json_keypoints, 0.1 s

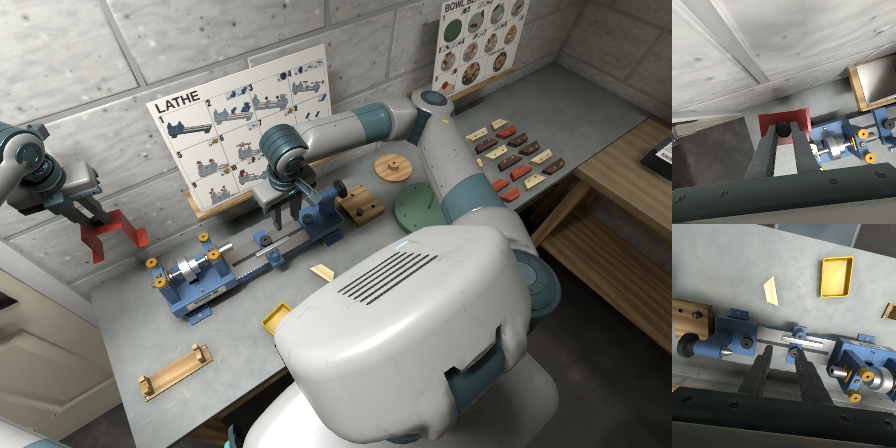R 523 -106 238, 15 2 -99, -6 100 1, 38. L 700 254 310, 20 -3 -98, -15 -99 0, 23. Base. Camera 49 83 926, 47 -34 -82, -57 -82 1
{"right": {"points": [505.2, -108.2, 356.5, 524.8, -135.2, 237.7, 521.5, -77.3, 238.1]}, "left": {"points": [675.2, 258.5, 426.9, 696.5, 233.2, 309.6, 703.0, 275.8, 309.4]}, "base": [0.0, 0.0, 0.000]}

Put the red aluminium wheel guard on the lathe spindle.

{"right": {"points": [489.9, -159.4, 353.1, 515.6, -185.8, 235.2, 510.2, -128.0, 235.5]}, "left": {"points": [667.4, 254.3, 439.7, 687.3, 236.0, 322.3, 694.2, 255.5, 322.2]}}
